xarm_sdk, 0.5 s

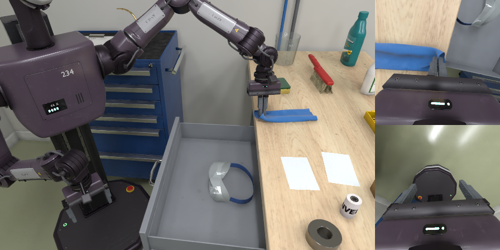R 319 -61 17, 0 0 -100, 0 -100 0, 110. L 453 598 182, 19 -11 -98, -60 -80 -3, 3. Camera 954 -94 737, -66 46 -59, 60 80 -5
right.set_servo_cartesian([318.8, -60.5, 16.6, 179.8, 0.2, 0.0])
right.set_gripper_position(850)
left.set_servo_cartesian([453.1, 597.5, 181.7, -178.3, -12.4, -37.6])
left.set_gripper_position(20)

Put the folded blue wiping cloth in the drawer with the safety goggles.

right.set_servo_cartesian([318.0, -61.2, 17.0, 179.9, 0.1, 0.0])
left.set_servo_cartesian([453.0, 608.3, 252.7, -169.8, -11.9, -39.6])
left.set_gripper_position(0)
